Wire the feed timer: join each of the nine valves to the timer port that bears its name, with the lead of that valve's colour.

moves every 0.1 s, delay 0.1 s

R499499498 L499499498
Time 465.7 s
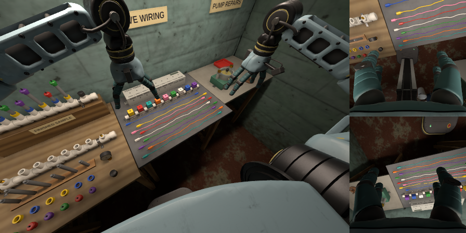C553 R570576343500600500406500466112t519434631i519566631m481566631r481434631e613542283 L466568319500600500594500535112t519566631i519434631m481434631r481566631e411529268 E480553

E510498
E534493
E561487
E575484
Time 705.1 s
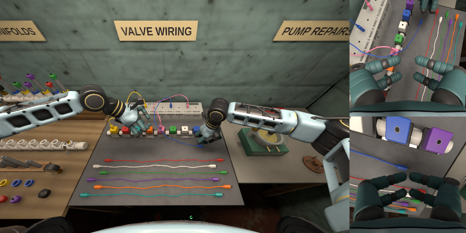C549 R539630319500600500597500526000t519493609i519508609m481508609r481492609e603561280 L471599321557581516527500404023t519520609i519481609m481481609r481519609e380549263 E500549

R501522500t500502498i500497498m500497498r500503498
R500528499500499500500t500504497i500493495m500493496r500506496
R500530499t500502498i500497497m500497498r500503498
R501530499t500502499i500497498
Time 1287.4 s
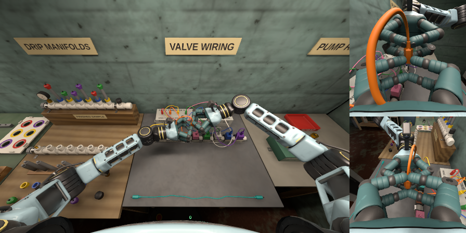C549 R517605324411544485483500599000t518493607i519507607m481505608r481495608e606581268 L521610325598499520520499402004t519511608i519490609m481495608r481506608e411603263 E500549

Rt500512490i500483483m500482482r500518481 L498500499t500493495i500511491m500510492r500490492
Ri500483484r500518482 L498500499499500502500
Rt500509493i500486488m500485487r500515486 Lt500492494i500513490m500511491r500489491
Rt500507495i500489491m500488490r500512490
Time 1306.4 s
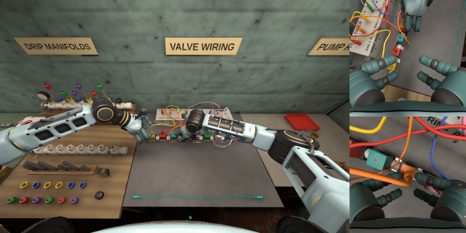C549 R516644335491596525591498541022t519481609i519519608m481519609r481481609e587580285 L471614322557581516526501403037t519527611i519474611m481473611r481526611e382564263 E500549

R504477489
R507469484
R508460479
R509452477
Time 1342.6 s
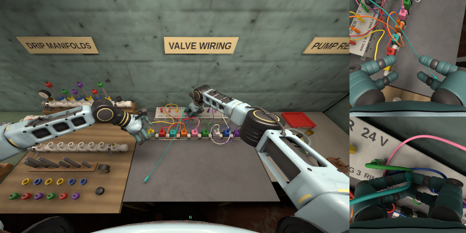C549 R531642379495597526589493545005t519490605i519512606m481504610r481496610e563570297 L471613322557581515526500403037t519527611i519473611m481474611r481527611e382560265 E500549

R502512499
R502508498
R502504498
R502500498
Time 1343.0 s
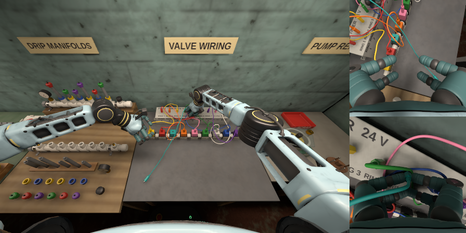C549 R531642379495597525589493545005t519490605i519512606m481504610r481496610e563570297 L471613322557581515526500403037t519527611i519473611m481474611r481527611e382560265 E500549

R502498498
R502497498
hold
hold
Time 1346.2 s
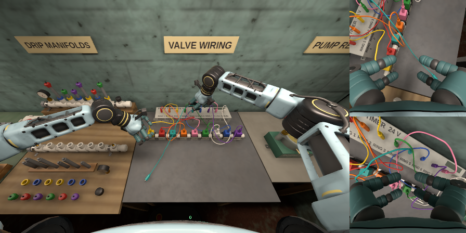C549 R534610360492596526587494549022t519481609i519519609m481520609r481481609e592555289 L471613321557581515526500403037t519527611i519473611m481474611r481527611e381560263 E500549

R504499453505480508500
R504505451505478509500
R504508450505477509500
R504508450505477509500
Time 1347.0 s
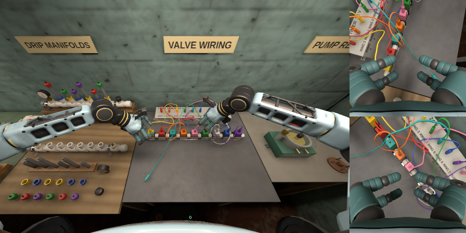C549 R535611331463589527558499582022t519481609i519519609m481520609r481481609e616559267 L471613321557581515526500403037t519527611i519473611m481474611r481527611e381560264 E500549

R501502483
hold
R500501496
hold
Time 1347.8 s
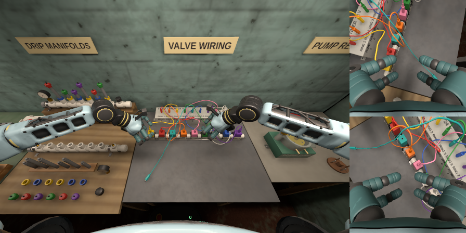C549 R536613326457587525551500586022t519481609i519519609m481520609r481481609e618559263 L471614321557581515526500403037t519527611i519473611m481474611r481527611e382560264 E500549

B484473500
B476462499
B472456499
B472455499
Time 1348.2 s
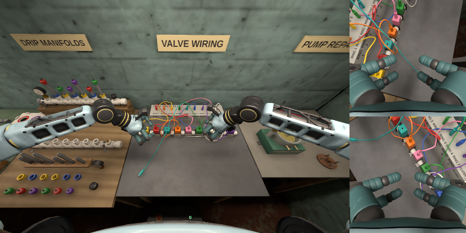C549 R536613325457587525551500586022t519481609i519519609m481520609r481481609e619559262 L471613321556581515526500403037t519527611i519473611m481474611r481527611e382560264 E500549

B475459499
B480468499
B488481500
hold
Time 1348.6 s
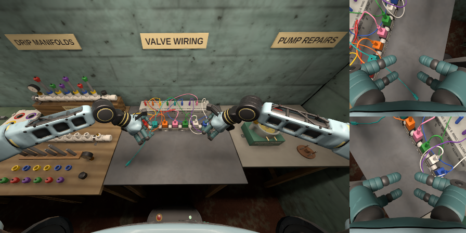C549 R534613326457586525550500586022t519481609i519519609m481520609r481481609e615559265 L470613322556581515526500403037t519527611i519473611m481474611r481527611e379560265 E500549

hold
hold
hold
hold
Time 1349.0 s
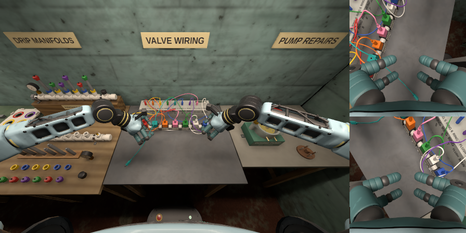C549 R536613326457587525551500586022t519481609i519519609m481520609r481481609e619559262 L471614321557581515526500403037t519527611i519473611m481474611r481527611e382560263 E500549

hold
hold
hold
hold
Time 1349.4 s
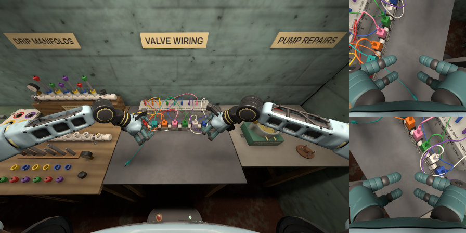C549 R535613326457587525551500586022t519481609i519519609m481520609r481481609e618559263 L471614321556581515526500403037t519527611i519473611m481474611r481527611e381560264 E500549

hold
hold
hold
L496502496500501503500t500492498i500508498m500507498r500493498
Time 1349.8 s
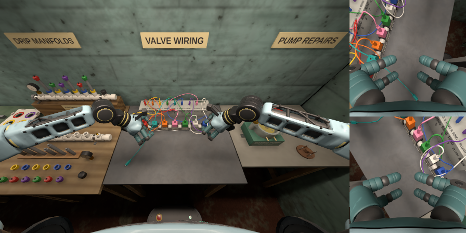C549 R535613326457587525551500586022t519481609i519519609m481520609r481481609e618559263 L471614321556581515526500403037t519527611i519473611m481474611r481527611e381560264 E500549

L491506492499501506500t500490498i500510498m500510498r500490498
L483511486499502510500
L476515481498503514500t500497498i500505497m500505497r500495497
L469519476498504518500t500492495i500512492m500512492r500488492
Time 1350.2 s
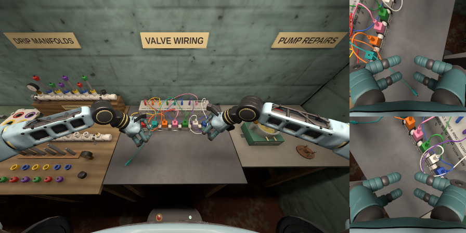C549 R535613326457587525551500586022t519481609i519519609m481520609r481481609e618559263 L466617318549586513524501403019t519517609i519482609m481483609r481518609e380559262 E500549

L465522473497504521500t500497499i500505498m500504498r500495498
L463524472497505523500t500494497i500509495m500508495r500491495
L463524471496505523500t500503503i500496504m500495504r500504504
L462524471496505524500m500495504r500505504
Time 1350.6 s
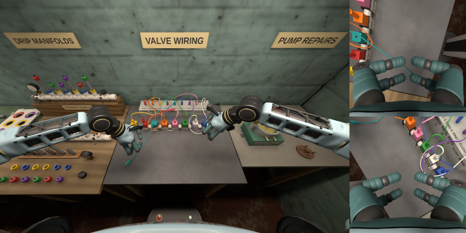C549 R535613326457587525551500586022t519481609i519519609m481520609r481481609e618559263 L454624309528595509519503402006t519512606i519490605m481489605r481510605e378559259 E500549

L462525471497505524500i500494504
L462525470497505524500
L462525471497505524500
L463526471496505524500
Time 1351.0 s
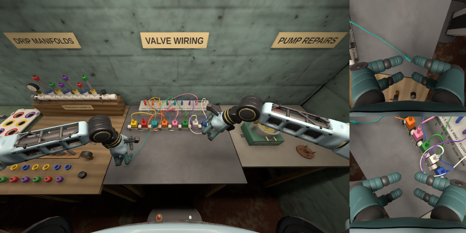C549 R535613326457587525551500586022t519481609i519519609m481520609r481481609e618559263 L442633300504600504512504401015t519516609i519484609m481484609r481516609e378560257 E500549

L464527471496505524500
L466529473497505524500e504508506
L468531474497505523500
L471531477497505522500
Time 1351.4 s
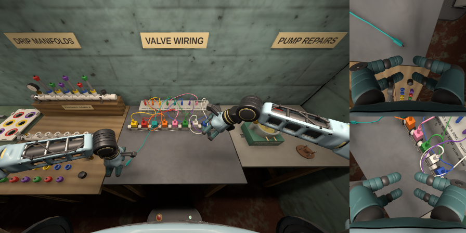C549 R535613326457587525551500586022t519481609i519519609m481520609r481481609e618559263 L430642291478598501506503400016t519516609i519484609m481484609r481516609e378562257 E500549

L475529479497504521500
L480524483498503517500
L486518487499503513500
L491510492
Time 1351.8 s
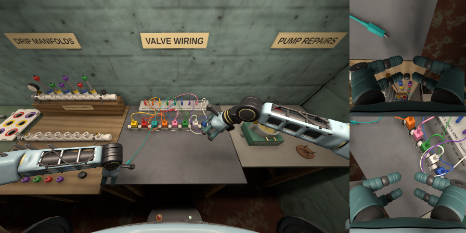C549 R535613326457587525551500586022t519481609i519519609m481520609r481481609e618559263 L422650286459591500502501400016t519516609i519484609m481484609r481516609e381567260 E500549

L496505496
hold
hold
hold
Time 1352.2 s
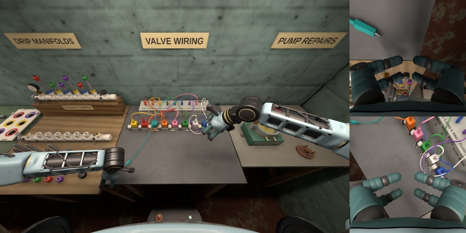C549 R535613326457587525551500586022t519481609i519519609m481520609r481481609e618559263 L421652285456590500501500400016t519516609i519484609m481484609r481516609e381568261 E500549

hold
hold
hold
L499500499
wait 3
L501492501500497500500
L502484503500494500500
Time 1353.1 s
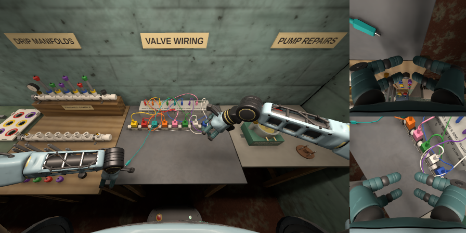C549 R535613326457587525551500586022t519481609i519519609m481520609r481481609e618559263 L421652285456590500501500400016t519516609i519484609m481484609r481516609e381567261 E500549

L505475505500489500500
L507470507499485500500
L509472510499481500500
L510478512499479500500
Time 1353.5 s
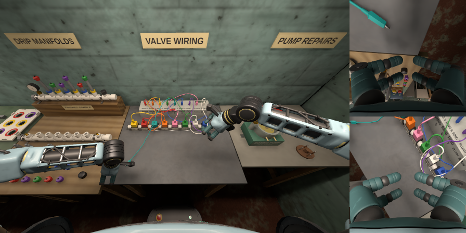C549 R535613326457587525551500586022t519481609i519519609m481520609r481481609e618559263 L423643287457590493516500401016t519516609i519484609m481484609r481516609e381566262 E500549

L511487512500477501500e509498517
L511493513500476501500
L511497513500476501500
L511499513500476500500
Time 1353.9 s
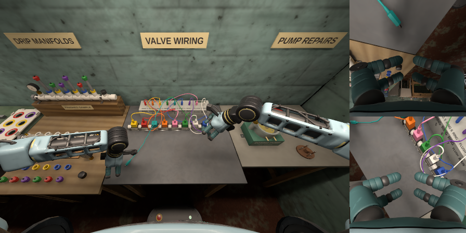C549 R535613326457587525551500586022t519481609i519519609m481520609r481481609e618559263 L426640291460590482541500409016t519516609i519484609m481484609r481516609e385565267 E500549

L511501512500476500500
L510503512500477500500
L510510512500477500500
L509516511501477500500
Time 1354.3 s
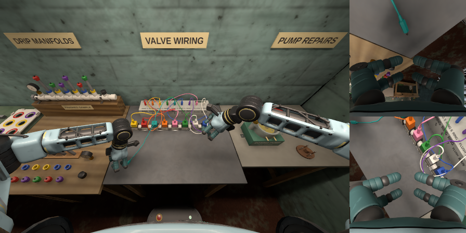C549 R535613326457587525551500586022t519481609i519519609m481520609r481481609e618559263 L430641295466589472563500423016t519516609i519484609m481484609r481516609e388567271 E500549

L508523510501477500500
L507527508501479500500
L505525506500483500500
L504520504500488500500
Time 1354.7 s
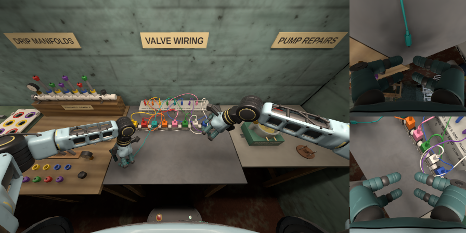C549 R535613326457587525551500586022t519481609i519519609m481520609r481481609e618559263 L432649298473589464580500440016t519516609i519484609m481484609r481516609e391572273 E500549

hold
hold
L500501500501499500500
hold
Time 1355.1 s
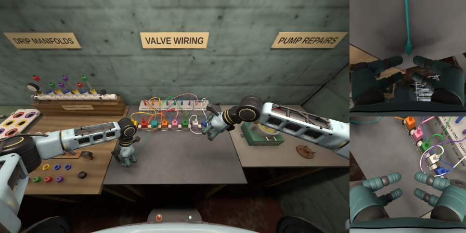C549 R535613326457587525551500586022t519481609i519519609m481520609r481481609e618559263 L433652299475589463583500445016t519516609i519484609m481484609r481516609e393573274 E500549

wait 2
L502506501501500499500
L504512504
L505519505501499499500e510506507
L505523505
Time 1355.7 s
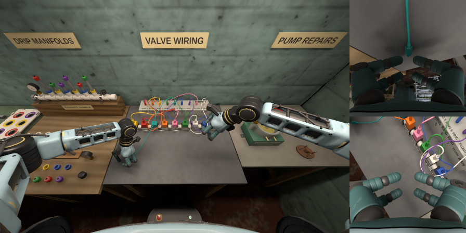C549 R535613326457587525551500586022t519481609i519519609m481520609r481481609e618559263 L434654300476590463583500445016t519516609i519484609m481484609r481516609e394574275 E500549

L503520503
L502515501
hold
hold
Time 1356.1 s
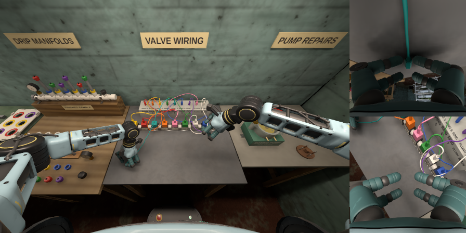C549 R535613326457587525551500586022t519481609i519519609m481520609r481481609e618559263 L435660301476590463584500446016t519516609i519484609m481484609r481516609e396576276 E500549

hold
hold
Lt500496501i500504501m500505500r500495500
hold
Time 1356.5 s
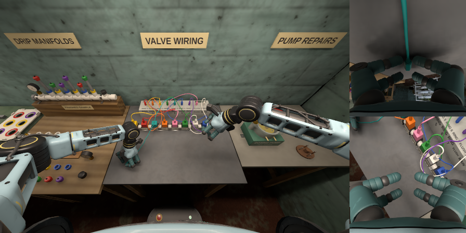C549 R535613326457587525551500586022t519481609i519519609m481520609r481481609e618559263 L435660301477590464584500446014t519515609i519485609m481484609r481515609e396576276 E500549

Lt500495501i500504501m500505500r500495500
Lt500495500i500505500m500505500r500495500
Lt500495500i500505500m500505500r500495500
Lt500495500i500505500m500505500r500495500
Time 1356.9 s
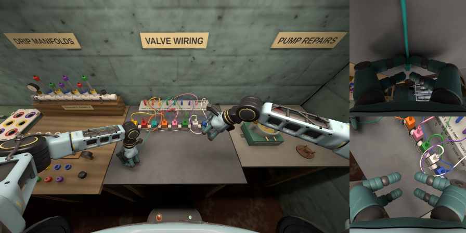C549 R535613326457587525551500586022t519481609i519519609m481520609r481481609e618559263 L435660302477590464584500445002t519509609i519490608m481491609r481509609e396576276 E500549

L499501499t500501501i500499501m500505500r500495500
Lt500501500m500505500r500495500
Lm500505500r500495500
Lm500506499r500494499
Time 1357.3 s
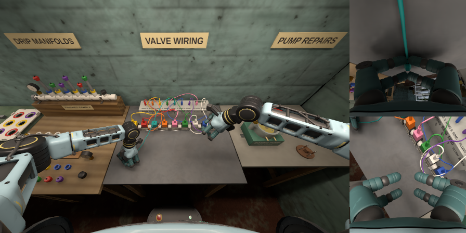C549 R535613326457587525551500586022t519481609i519519609m481520609r481481609e618559263 L435661302477590464584500446002t519509608i519490608m481494611r481506611e396576276 E500549

Lt500497499i500504498m500506495r500494495
Lt500490493i500515489m500516484r500484484
Lt500485486i500522478m500523472r500477471
Lt500484484i500523475m500524469r500476469
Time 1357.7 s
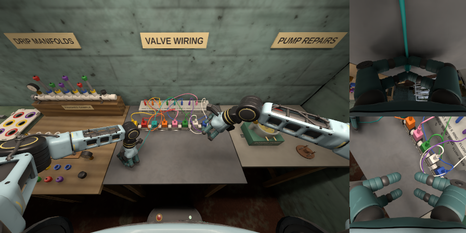C549 R535613326457587525551500586022t519481609i519519609m481520609r481481609e618559263 L435661302477590464584500446000t519507607i519493607m481495609r481505610e396576276 E500549

Lt500486487i500521478m500523474r500477473
Lm500522474
Li500520479m500522475r500478475
Lt500489490i500517484m500519480r500480480
Lr500481480
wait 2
R498499499501500501500t500491503i500508503m500508503r500491503 L500497499
R496498499501499503500 L500493499
R493497499502498505500m500507502 L500485499
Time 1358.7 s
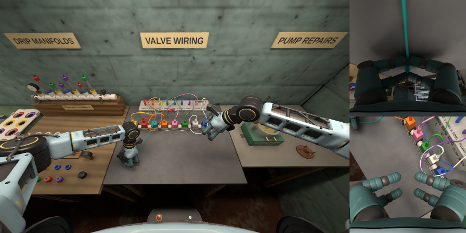C549 R535613326457586525550500586028t519477610i519522611m481522611r481478610e618559263 L435660301476590464584500446000t519507607i519493607m481495609r481504609e396576276 E500549

R491496499503498507500 L501477500501500499500
R488495499504497509500i500502500 L503470501502502496500
R485495498505497512500 L505467502503504493500
R482494498505496513500 L508468504505506489500t500488490i500518483m500520479r500480479
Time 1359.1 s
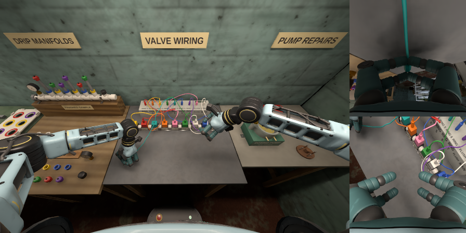C549 R532612326449582527548501588038t519473612i519527612m481527612r481473612e618560262 L435653302478591465583499445000t519507607i519493607m481495609r481504609e393573274 E500549

R481494498506496514500 L511472506506508486500t500487488i500520480m500522476r500478476
R481494499506496515500 L514475507507510483500t500485486i500521477m500523473r500477472
R481494499506496515500 L515477508508511482500t500485485i500522475m500524471r500476470
R481494499506496515500 L516478509508512481500
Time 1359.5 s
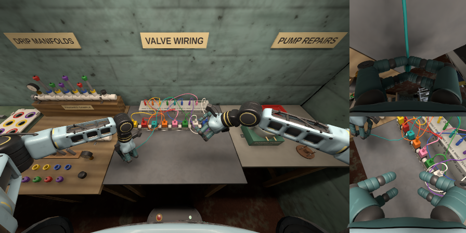C549 R526610326436571529544503590039t519473612i519527612m481527612r481473612e619561260 L439644304490596473577490437000t519506607i519493607m481496609r481504609e388569271 E500549

R480493498506495515500 L516479509509512480500
R480494498506495515500 L516479509509512480500
R480494499506495515500 L515479509509512480500
R481494499506496515500 L515479509509512480500
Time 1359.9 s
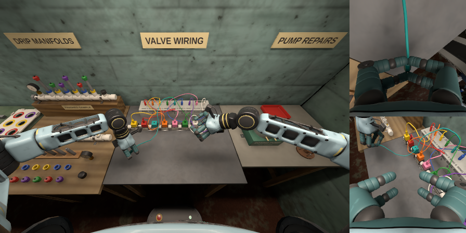C549 R519608325424558529538504592039t519473612i519528612m481527612r481473612e618564260 L445638308508598483565482426000t519507607i519493607m481496609r481504609e384567266 E500549

R481494499506496515500 L516479509509512480500
R481494499506496515500 L516480509508512480500
R481494499506496515500 L516480509508512480500e493494491
R480494499506496515500 L516480509508512480500
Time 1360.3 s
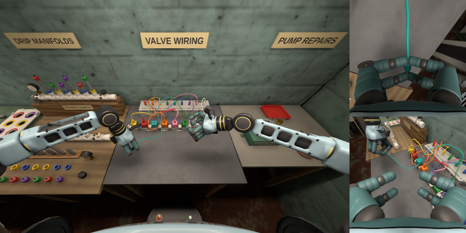C549 R512606326414543528533504594039t519473612i519528612m481527612r481473612e617570261 L450631311528596489549477416000t519507607i519493607m481496609r481504609e382565263 E500549

R480494499506496515500 L516479509509511480500
R480494499506496515500 L516479509509511480500
R480494499506496515500 L516480509509511480500t500486487i500520478m500522474r500478474
R480494499506496515500 L516480509509512480500t500485485i500522475m500523471r500476471
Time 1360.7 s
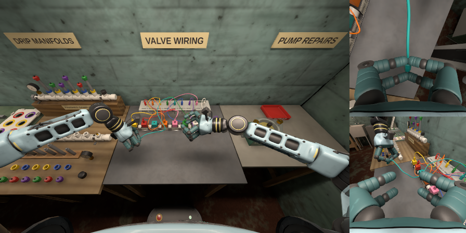C549 R506603325407526526528503596039t519473612i519528612m481527612r481473612e613579260 L456624314547588494532476408000t519507607i519493607m481496609r481504609e380564261 E500549

R481494499506496515500 L516481510509512480500
R481494499505497514500 L516480510509512480500t500486487i500520479m500522475r500478475
R480495500505497512500 L516480510509511480500t500488490i500518483m500520480r500480479
R479496499504498510500e479522503 L516480509509512480500t500489490i500517484m500519481r500481480
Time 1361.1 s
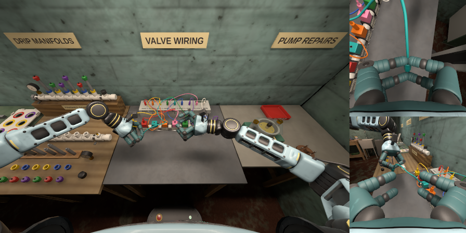C549 R499601325403510522523502597039t519473612i519528612m481527612r481473612e606590259 L462618318564577494515480403000t519506607i519493607m481496609r481504609e381566260 E500549

R478497499503498508500 L516480509509512480500
R479498499 L517480509509512480500
R479498498501499503500 L517481509509511480500
R482499498 L517481510508511481500
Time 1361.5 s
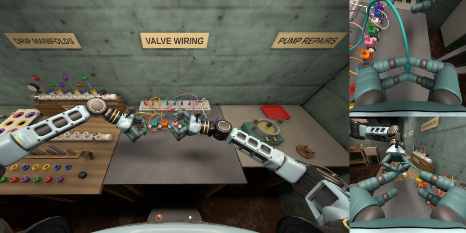C549 R492600325402501521521500598039t519473612i519528612m481527612r481473612e601595261 L467611321578562491498489401000t519507607i519493608m481495609r481504609e383569262 E500549

R484499498 L515483509508510482500t500488490i500518483m500520479r500480479
R488499499 L513486507506508486500t500489490i500517484m500519480r500481480
R491499499 L510490504505506489500
R495499499 L506493502
